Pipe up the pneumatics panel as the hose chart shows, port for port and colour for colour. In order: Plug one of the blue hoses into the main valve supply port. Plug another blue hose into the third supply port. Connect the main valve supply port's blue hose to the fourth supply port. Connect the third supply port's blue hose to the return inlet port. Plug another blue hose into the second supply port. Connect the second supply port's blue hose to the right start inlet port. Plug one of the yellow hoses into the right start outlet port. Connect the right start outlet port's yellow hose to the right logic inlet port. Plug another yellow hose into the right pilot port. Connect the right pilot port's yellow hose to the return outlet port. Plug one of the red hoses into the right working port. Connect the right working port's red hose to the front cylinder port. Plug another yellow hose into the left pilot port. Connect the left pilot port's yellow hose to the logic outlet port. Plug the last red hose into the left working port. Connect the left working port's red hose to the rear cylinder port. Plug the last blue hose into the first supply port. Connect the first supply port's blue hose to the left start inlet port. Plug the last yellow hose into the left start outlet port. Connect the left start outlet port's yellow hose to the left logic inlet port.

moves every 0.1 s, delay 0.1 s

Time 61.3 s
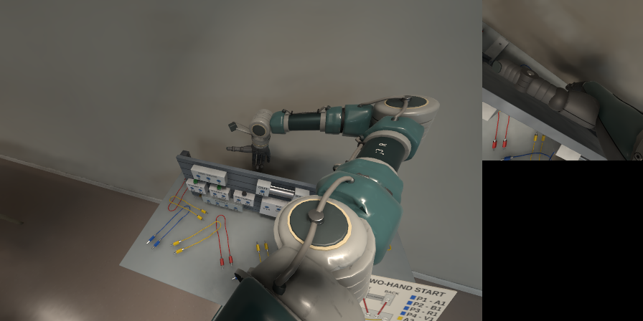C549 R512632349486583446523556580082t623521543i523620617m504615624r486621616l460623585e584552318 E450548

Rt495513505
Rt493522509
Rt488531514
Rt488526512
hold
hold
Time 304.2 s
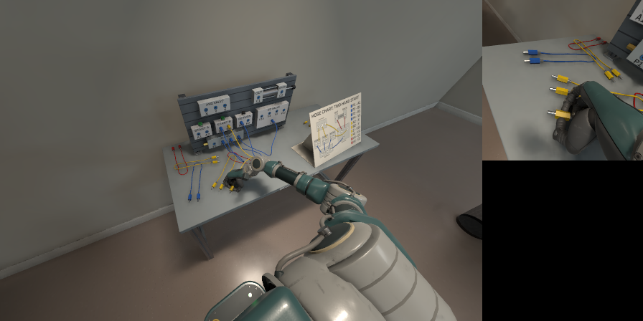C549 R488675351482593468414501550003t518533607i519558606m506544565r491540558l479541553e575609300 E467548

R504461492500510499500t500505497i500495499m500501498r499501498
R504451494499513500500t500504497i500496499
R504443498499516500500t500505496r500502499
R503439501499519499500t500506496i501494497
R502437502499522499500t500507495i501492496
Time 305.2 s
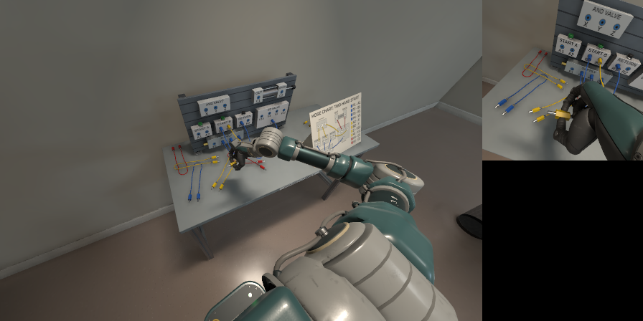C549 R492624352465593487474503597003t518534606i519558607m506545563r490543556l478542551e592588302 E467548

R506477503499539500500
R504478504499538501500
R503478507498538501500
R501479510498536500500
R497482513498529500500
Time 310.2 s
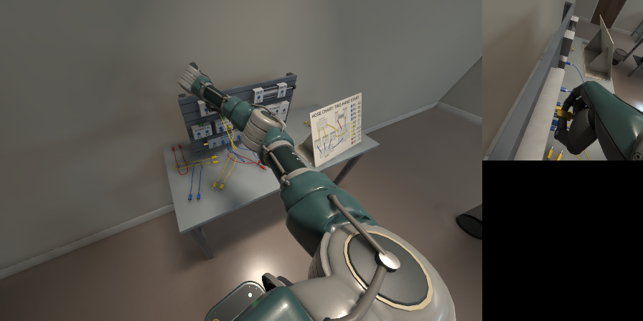C549 R471604415481592533594508532001t517535605i518557608m506545563r490543556l478542551e514568331 E467548

Ri504483489
R499498499t502510495i502490495
R499498498t500501500i500499500
Rt500499500i500501500
R500499496t500498500
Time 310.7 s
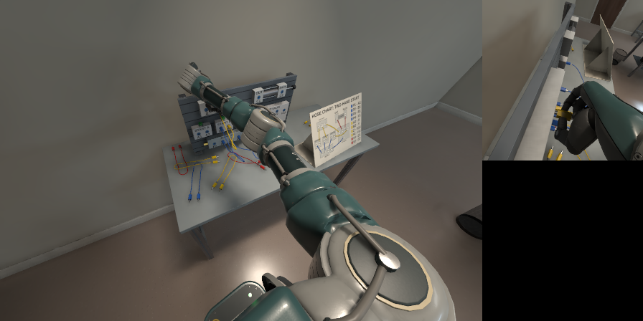C549 R471604415481592533594508532002t517535606i518558608m506545563r490543556l478542551e514568331 E467548

R503499492500497499500t500497500i500501499
R509499486500491499500t500497500i500501499
R511499483500488500500t500497500i500502499
Rt500499500
Ri500503500m500499505r500499502l500500502
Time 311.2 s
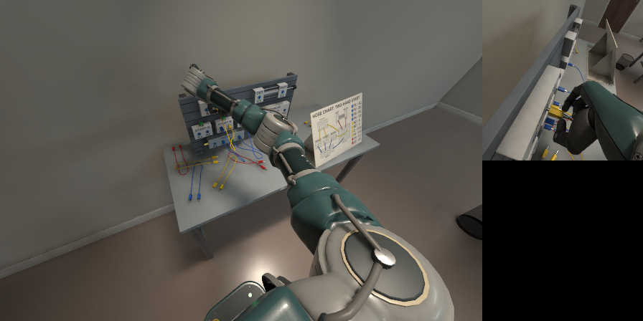C549 R474604410477592531590508543008t516530606i518561608m506545563r490543556l478542551e526573332 E467548

Rt501500500m500498507r500498506l500498505
Rm500499509r500499505l500499503
Rm500500506r500499503l501498505
Rt500500501m500501504r500498503
R502498497r500498503
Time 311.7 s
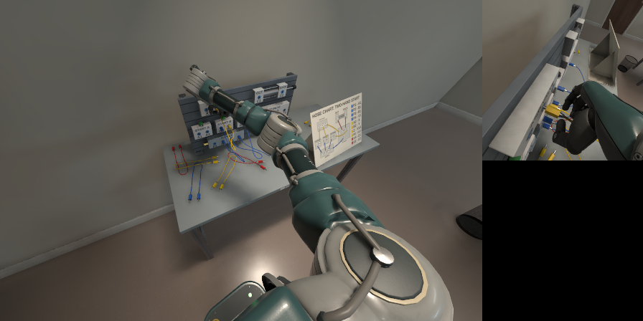C549 R474604410477593530590508543008t517530606i518564608m506543572r490541561l478540557e526572332 E467548

Rm500500502r500499503l500500502
Rm500500501
hold
Rr500501501
Rt500502500i500498500r500501501
Rt500505500i500495500
R500500499
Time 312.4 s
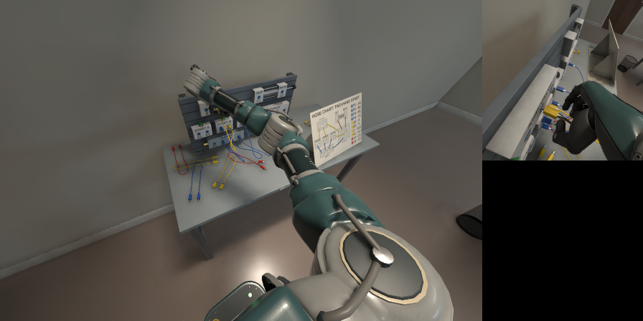C549 R475604410477593530590508543007t517531607i518563608m506543574r490540565l478539559e527573332 E467548

Ri500495500
Ri500495500
Rt500501500i500495500
R499499499t501497500i501495500
R499498499i501495500
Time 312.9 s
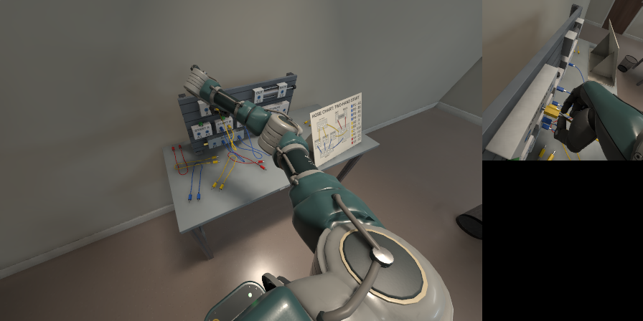C549 R475604410477593530590508543000t517535607i519556608m506543574r490540566l478539559e526573332 E467548

R499497499i501495499
R498496500t500498500i501495499
R496497501t500502499i500498499
R495497504t500509496i501493495m500500498r500500499l501500499
R493498506t501516492i502487490m500500497r500500497l501500497
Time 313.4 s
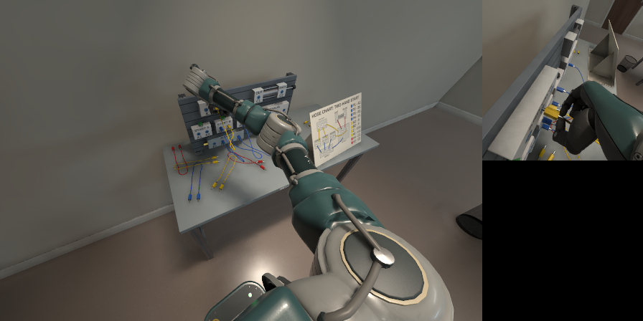C549 R474603411478593530590508543000t518532607i520551608m506544574r490540566l478539559e525572333 E467548

R493498507t501516492i503486490m500500497
R492499508m500500497r500500497
R491498507t502515492i503485490m500500497r500500497l500500498
Rt502516491i503484489m500500497l500500498
Rt503516490i504483488m500500497r500500497l500500498
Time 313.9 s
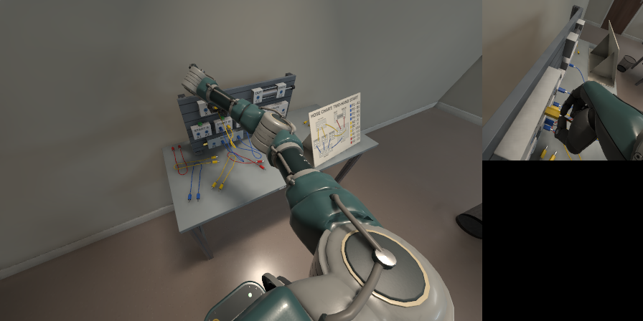C549 R472603413478593530590508542000t517536606i519552608m506544569r490540561l479539556e521571333 E467548

Rt503517490i504482487m500500497l500501498
Rt503518489i504481486m500500497r500501498l500501498
hold
R492497504t503519488i505480485m500501498r500501498l500501498
hold
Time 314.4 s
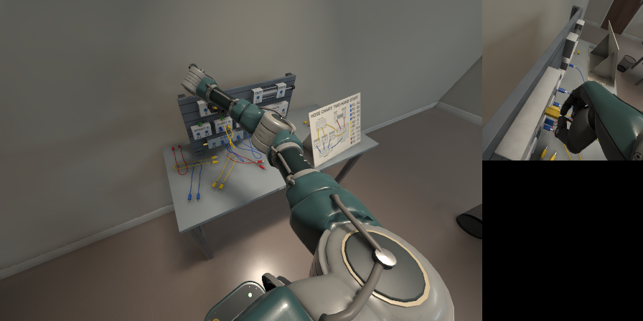C549 R472603413478593530590507542000t517537607i519552609m507544565r490541558l479541553e520571333 E467548

R495498501e503496501
R500500498t503519487i505480484m500500499r499501499l500501499
R502501496
R501501494
R501500494r500502499
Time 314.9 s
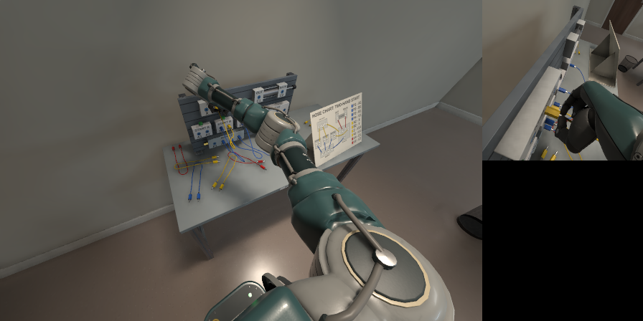C549 R474603412477592531590508543000t517537606i519552609m507545563r490542556l478542551e525571333 E467548

hold
hold
hold
Rt501513491i503487489m500500502r500499502l500499501
Rt500502497i500501496m500500504r500497504l501499503
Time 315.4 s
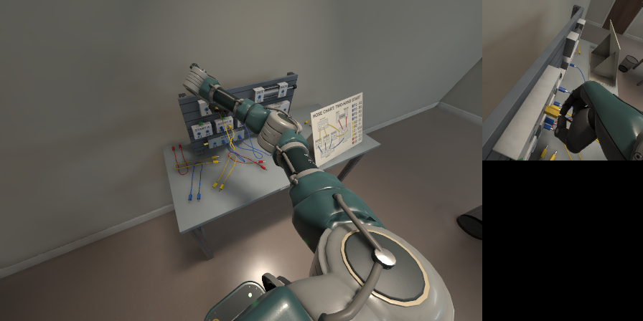C549 R474603411477593530590508543000t518537606i519551609m507545563r490543556l478542551e526571332 E467548

Rt500492501i499513499m500499509r500499506l501498507
Rt499489502i498515499m500499505r500499505l500498504
R501499497t499489503i498514501l500499502
Rt499495500i499505501m500500504r500500502l500500502
Rt500499499r500500502
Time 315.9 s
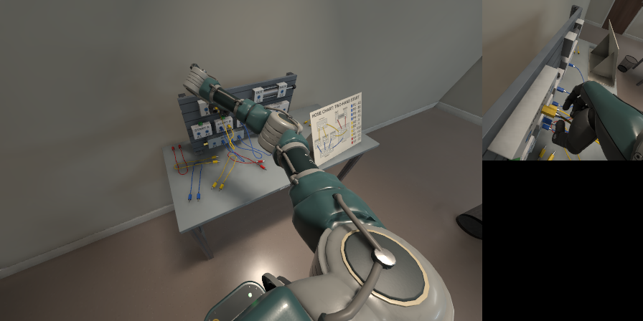C549 R474603410477593530590508543012t517528608i517566607m507543570r490541562l478540556e526571333 E467548

Rt500501499i500499500r500500502
Rr500500502l500500501
R500498498
R501493495r500499501
R503487492r500499501l501500501
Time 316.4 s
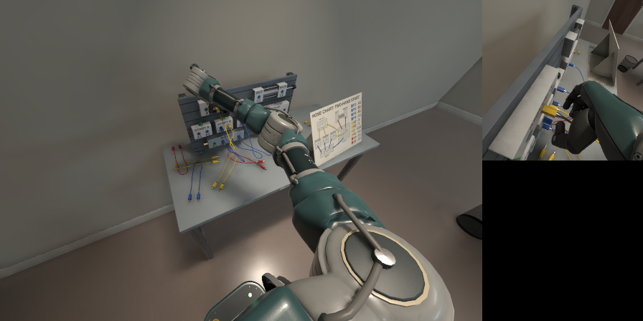C549 R474602410477593530590508543013t517527607i517567608m507543574r490541565l478540559e527571333 E467548

R505480489
R506476487l501499501
R503483490
R501493495
hold
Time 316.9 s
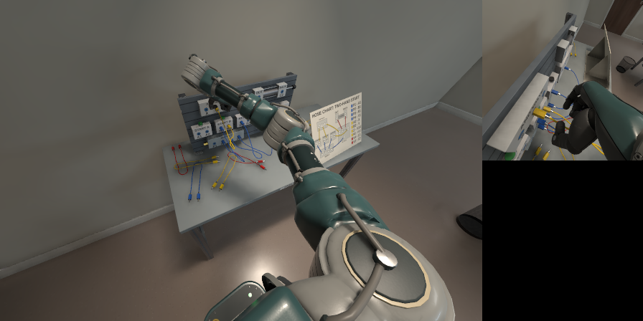C549 R476594406477592531590508543013t517527607i517567608m507543574r490540566l479539560e530569333 E467548

hold
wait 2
R499499498
R499500498
hold
hold
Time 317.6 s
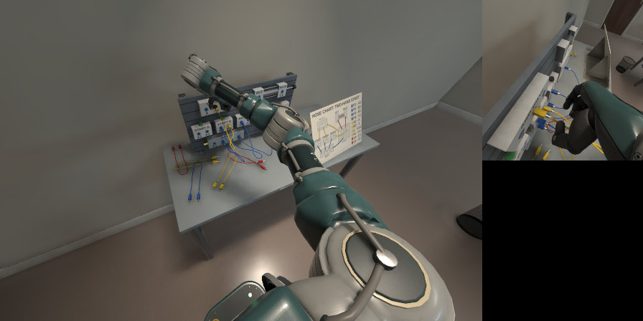C549 R476594406477593530590508543013t517527607i517567608m507543574r490540566l479539560e530569333 E467548

hold
R504487490
R507476480500499500500
R509470473501494500500
R509473470501488499500e529496499
R507479469502481499500e534496498
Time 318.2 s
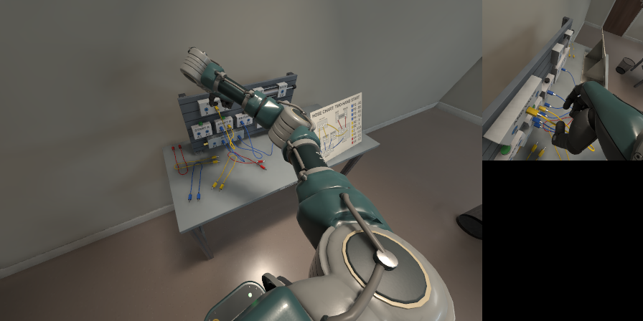C549 R479587400476592530588508546013t517527607i517567608m507543574r490540566l479539560e535568333 E467548

R504484469502477500500
R503487468502472500500
R502488467502469500500
R502489465503466501500
R501489464503464501500e545498485
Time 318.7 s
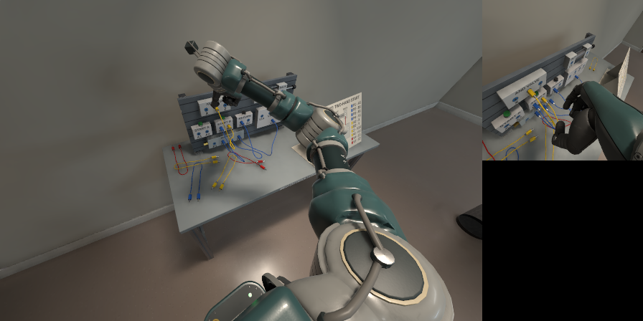C549 R481578384465591521560505580013t517527607i517567608m507543574r490540566l479539560e554568331 E467548

R501489464503464502500e543495483
R501489465502466502500e540495482
R501491469502469502500
R500492473501473503500
R500493477501477503500
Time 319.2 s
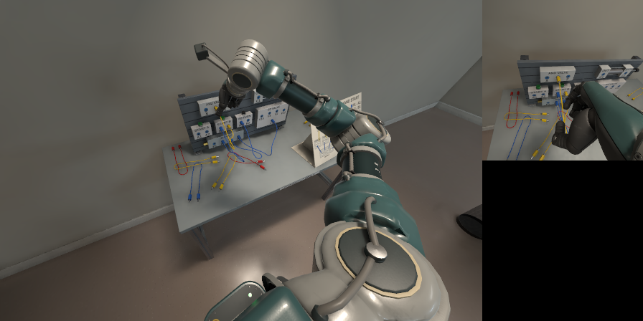C549 R481574366456590501503501600013t517527607i517567608m507543574r490540566l479539560e575566323 E467548

R500494482501481502500
R500496489500489501500
hold
hold
hold
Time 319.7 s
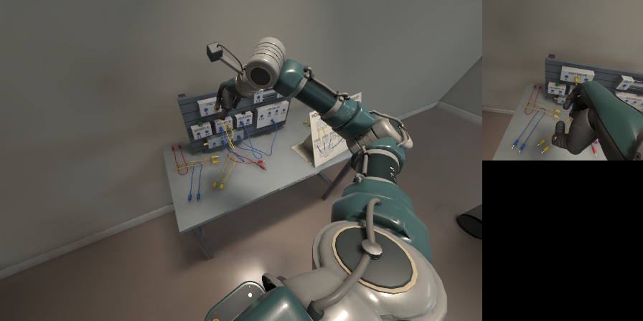C549 R481572358455589489477500597013t517527607i517567608m507543574r490540566l479539560e581565319 E467548

R499499498
hold
E509500
E532500
E563500
E589500
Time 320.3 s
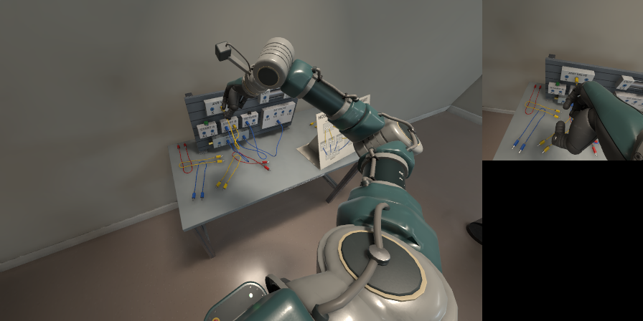C549 R495572359454589494487500599013t517527607i517567608m507543574r490540566l479539560e590565310 E473548

E596500
E581500
E551500
hold
hold
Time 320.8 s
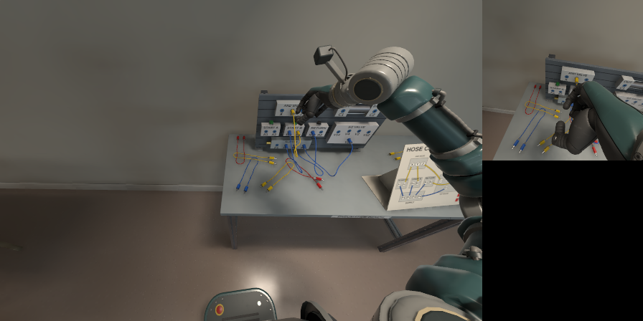C549 R545572352455589511524500597013t517527607i517567608m507543574r490540566l479539560e615565271 E495548

hold
hold
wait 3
B500498500
B500495501
B500492501
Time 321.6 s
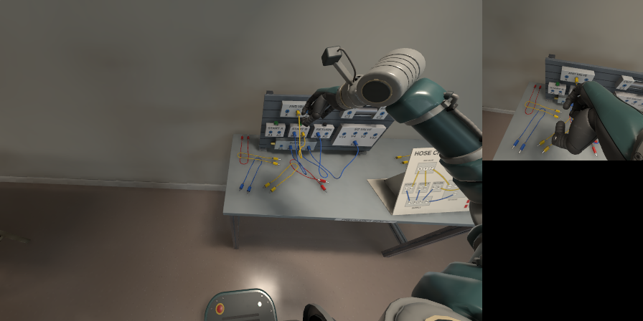C549 R546571351456589512525500597013t517527607i517567608m507543574r490540566l479539560e616565270 E495548

B501490501
B501488501
B501485502
B500482502
B501479502
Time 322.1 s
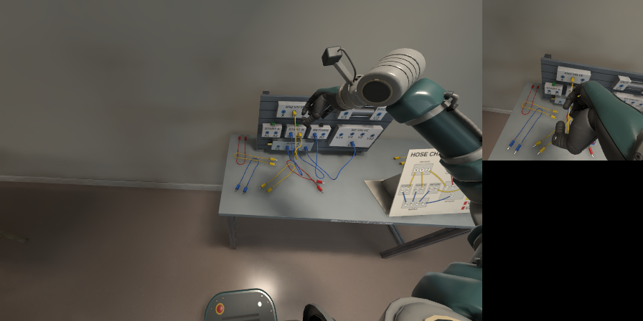C549 R546572351456589511525500597013t517527607i517567608m507543574r490540566l479539560e616565270 E495548

B501477502
B501474502
B501472503
B502470503
B502468504
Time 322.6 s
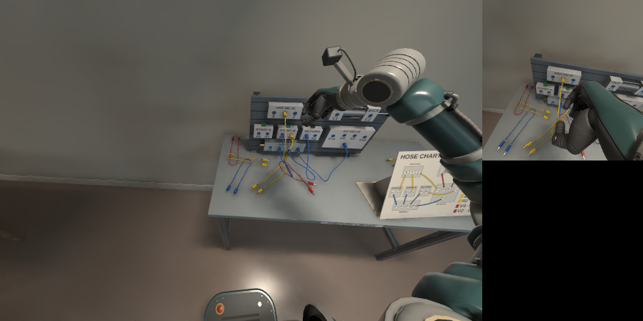C549 R546572351455589512525500597013t517527607i517567608m507543574r490540566l479539560e616565270 E495548

B502465504
B502463504
B502461504
B502460504
B502458504
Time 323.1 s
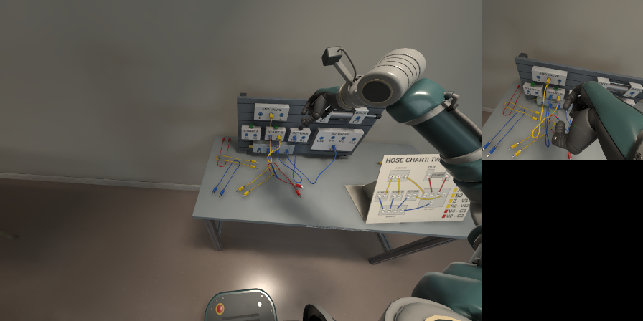C549 R546572351455589512525500597013t517527607i517567608m507543574r490540566l479539560e614565269 E495548

B502456504
B502454505
B502452505
B502451505
B502450505
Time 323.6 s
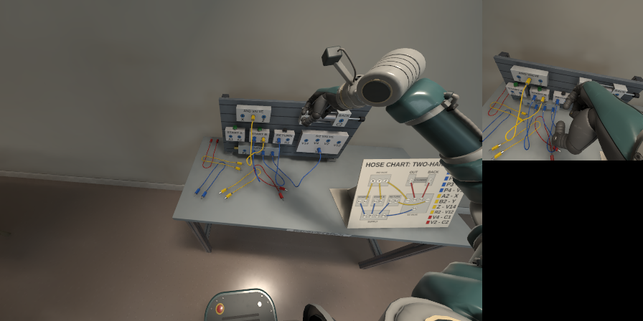C549 R546572351455589512525500597013t517527607i517567608m507543574r490540566l479539560e616565270 E495548

B503449506
B503448506
B503447506
B502446505
B503446505
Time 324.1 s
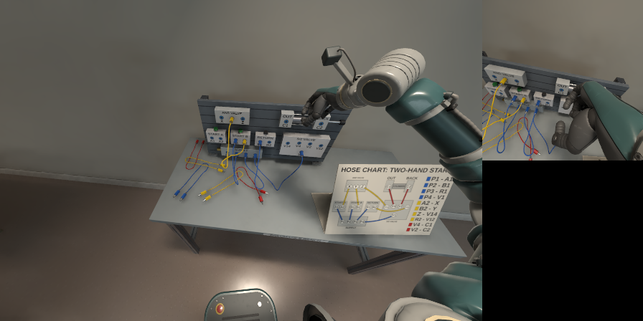C549 R546572351455589511525500597013t517527607i517567608m507543574r490540566l479539560e616565270 E495548

B503445506
B503445506
B502445506
B503445505
B503445506
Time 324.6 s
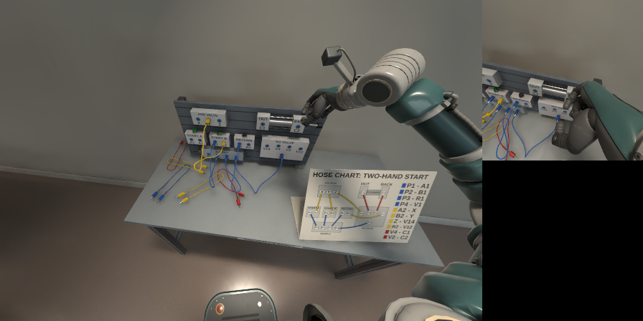C549 R546572351455589512525500597013t517527607i517567608m507543574r490540566l479539560e616565270 E495548

B503445506
B502445506
B503445505
B503446506
B503447506
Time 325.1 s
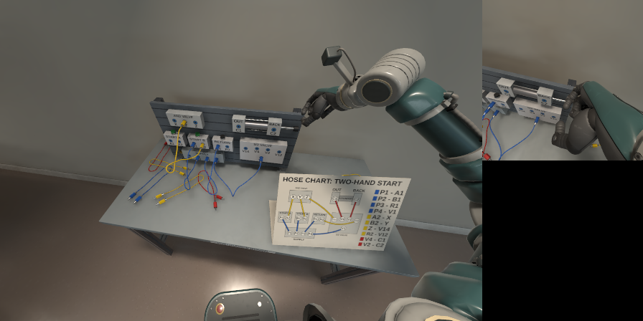C549 R546571351455589512525500597013t517527607i517567608m507543574r490540566l479539560e615565270 E495548

B502448506
B502449505
B502451505
B503452505
B503453505
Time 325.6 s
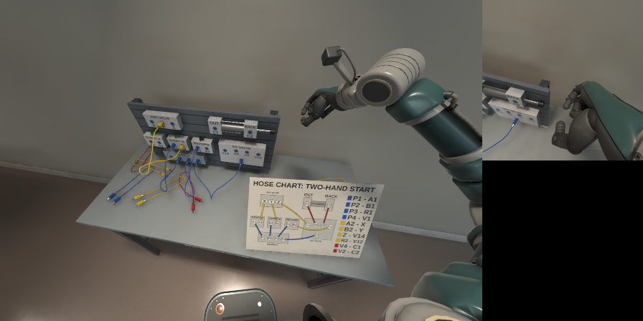C549 R546571351455589512525500597013t517527607i517567608m507543574r490540566l479539560e615565270 E495548

B502454505
B502456504
B502458504
B502460504
B502461504
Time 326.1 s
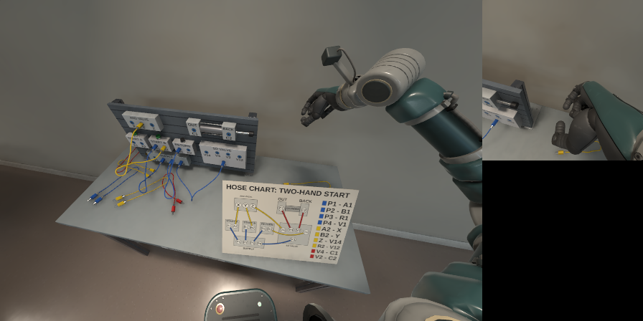C549 R546572351455589512525500597013t517527607i517567608m507543574r490540566l479539560e613565270 E495548

B502463504
B502466504
B501468504
B501470503
B501472503
